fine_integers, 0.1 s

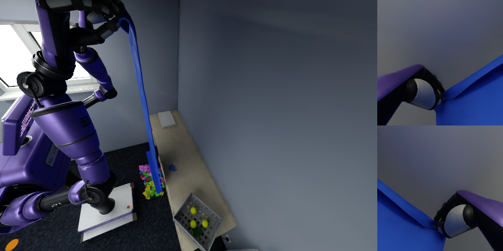R 755 -232 2400, 99 0 12, -12 0 99, 3, tips 27 73 217, 38 101 222, 7 103 220, -22 92 213, -48 95 191. L 755 251 2400, 99 0 13, 13 0 -99, 0, tips 27 -85 214, 37 -114 220, 7 -110 221, -22 -106 213, -48 -109 191. Camera 765 -797 2450, 31 64 -70, 93 -37 8
75515,-23172,240003,11201,11154,12650,297,2710,7307,21687,3820,10130,22200,703,10319,22015,-2180,9194,21271,-4773,9546,19062,75528,25075,240039,-11158,11110,-12687,50,2677,-8538,21362,3724,-11387,21989,666,-11029,22081,-2224,-10572,21267,-4787,-10940,19121

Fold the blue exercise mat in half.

73787,-23224,239065,11197,11159,12615,0,2922,9919,20705,3565,7727,21312,750,9436,21597,-2180,9191,21269,-4773,9548,19063,73916,25184,239098,-11165,11120,-12683,0,2957,-10203,20660,3633,-9973,21557,711,-9997,21641,-2224,-10572,21267,-4787,-10941,19121
